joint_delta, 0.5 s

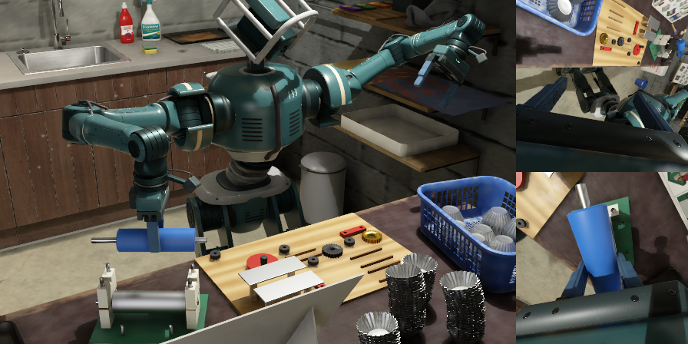R joints 123 67 -114 87 -78 97 -46, 459 -433 206, 0 1 -100, 90 -44 0, 47. L joints 54 113 -29 100 148 -104 12, 264 420 346, 10 -61 -79, -2 -79 61, 110. Torso joints 380. Base. Camera 1522 -715 851, -82 39 -42, 43 90 0

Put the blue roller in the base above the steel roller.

R438529486497466433471490 L501501498500500500498500 B500500500
